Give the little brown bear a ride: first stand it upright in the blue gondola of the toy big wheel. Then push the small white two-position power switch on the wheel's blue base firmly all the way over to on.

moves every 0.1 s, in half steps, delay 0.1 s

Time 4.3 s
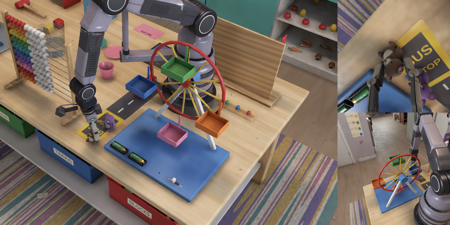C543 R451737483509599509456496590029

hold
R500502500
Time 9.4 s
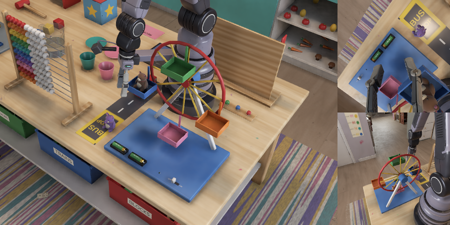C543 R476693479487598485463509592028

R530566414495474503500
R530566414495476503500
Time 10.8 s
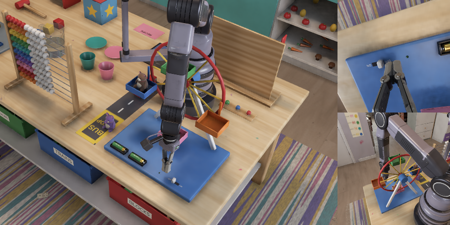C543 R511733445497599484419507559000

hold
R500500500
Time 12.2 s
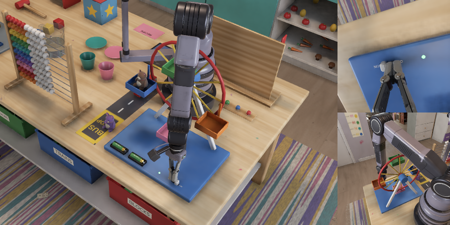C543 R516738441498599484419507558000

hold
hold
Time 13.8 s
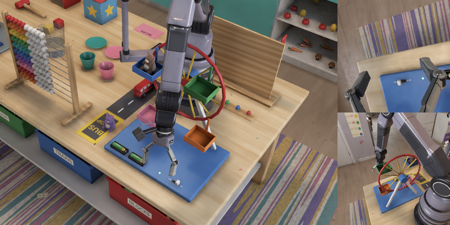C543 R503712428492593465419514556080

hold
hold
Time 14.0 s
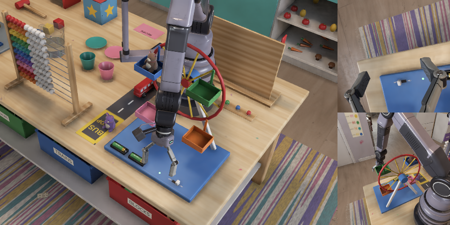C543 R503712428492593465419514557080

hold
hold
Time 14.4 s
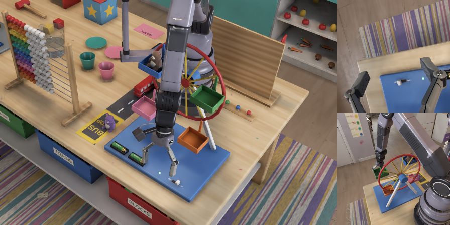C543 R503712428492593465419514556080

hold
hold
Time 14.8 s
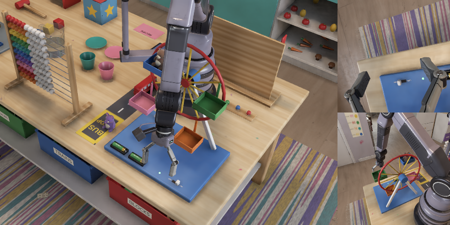C543 R503712428492593465419514556080

hold
hold
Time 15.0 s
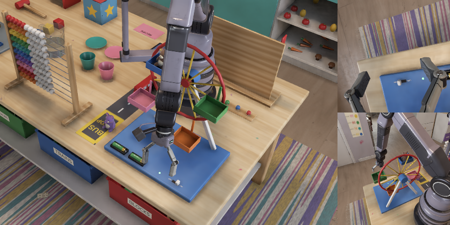C543 R503712428492593465419514556080

hold
hold
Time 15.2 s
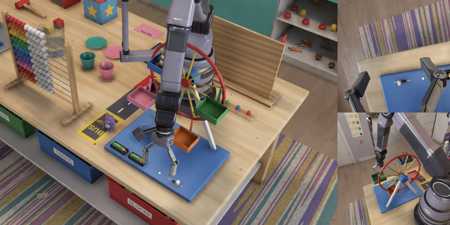C543 R503712428492593465419514556080

done
